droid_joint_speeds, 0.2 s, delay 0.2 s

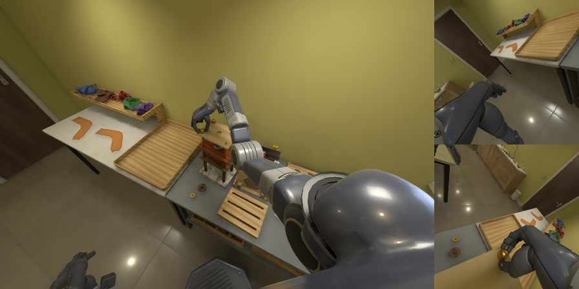R joints 11 67 2 41 35 -99 -73, 646 -212 387, 0 0 -100, 35 94 0, 20, tips 14 29 125, 24 64 126, 7 63 125, -10 40 66, -21 39 59. L joints 69 -40 -16 134 22 -62 -48, 297 295 254, 12 3 -99, -95 -28 -13, 96, tips 15 12 123, 21 -106 124, 4 -106 125, -13 -107 122, -28 -104 102. Torso joints 758. Base. Head -26 46. Camera 107 -36 860, 63 -30 -72, -44 -90 0

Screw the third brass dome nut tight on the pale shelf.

[-0.27, -0.52, -0.04, 1.00, -0.95, 0.42, 1.89, 1.00, 0.012, 0.063, -0.033, -0.008, -0.037, -0.016, -0.002, -0.032, -0.019, 0.000, -0.005, -0.005, 0.005, 0.000, -0.007, 0.00, 0.01, -0.02, 0.00, -0.02, 0.00, 0.01, 0.00, 0.000, 0.000, 0.000, 0.000, 0.000, 0.000, 0.000, 0.000, 0.000, 0.000, 0.000, 0.000, 0.000, 0.000, 0.000, 0.000, 0.000, 0.000, 0.00, 0.00, 0.00]
